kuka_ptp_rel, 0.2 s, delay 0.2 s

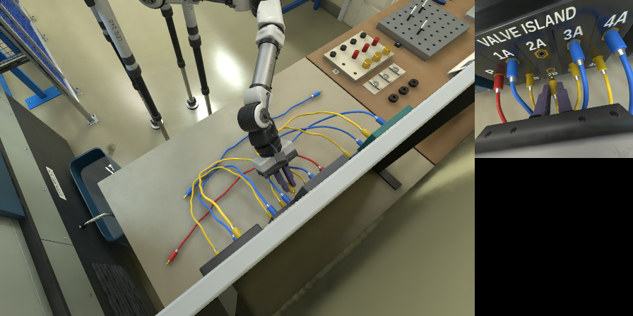R joints -42 96 103 90 127 55 -67, 953 -8 90, 70 6 -71, 4 -100 -5, 14. Torso joints 674. Base. Camera 1066 -259 769, -35 24 -90, 58 82 -1

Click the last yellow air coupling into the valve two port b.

PTP_REL {A1 0.52, A2 -0.15, A3 -0.01, A4 -1.09, A5 -0.31, A6 -0.27, A7 0.59}
GRIP(0.5)
